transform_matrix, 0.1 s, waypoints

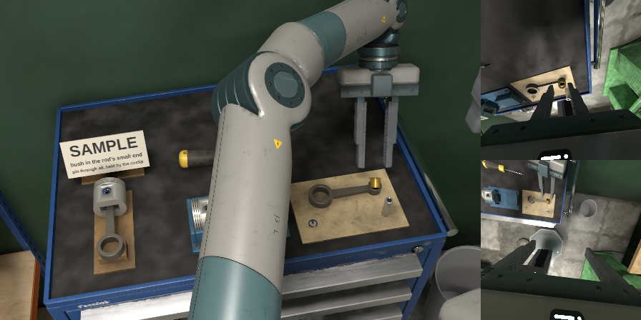R 402 -187 338, 0 0 -100, 0 -100 0, 128. L 578 -91 61, -52 8 -85, -16 -99 1, 36. Camera -2 209 817, 64 -7 -77, -16 -99 -4
right matrix: 1.000 -0.001 -0.002 0.402 -0.001 -1.000 0.003 -0.187 -0.002 -0.003 -1.000 0.338; gripper: 0.128
left matrix: 0.838 -0.163 -0.521 0.578 -0.142 -0.987 0.080 -0.091 -0.527 0.008 -0.850 0.061; gripper: 0.036

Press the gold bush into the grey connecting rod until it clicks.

right matrix: 1.000 -0.001 -0.001 0.402 -0.001 -1.000 0.003 -0.187 -0.001 -0.003 -1.000 0.339
left matrix: 0.839 -0.141 -0.526 0.578 -0.122 -0.990 0.070 -0.091 -0.531 0.006 -0.847 0.059
